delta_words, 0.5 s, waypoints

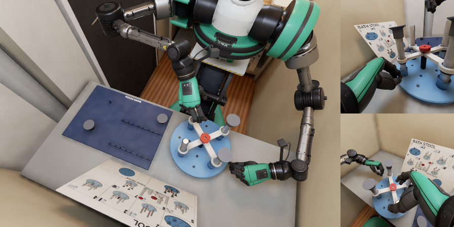R 134 541 298, 53 85 1, -16 10 -98, 71, tips 14 4 125, 24 90 125, 6 89 125, -10 41 64, -22 40 58. L 276 723 129, -43 83 35, 87 28 41, 0, tips 16 -45 123, 23 -51 125, 6 -48 124, -10 -43 56, -22 -42 51. Base. Camera 804, 2 89 45, 100 -2 0

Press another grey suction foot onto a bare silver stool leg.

R left 133 down 131 away 57 tipnear 1 cw 18 tipleft 2 close 1t500500500i500500500m500500500r500500502l501499502 L right 0t502485493i498509496m499506497r500500500l500500500 B500500500
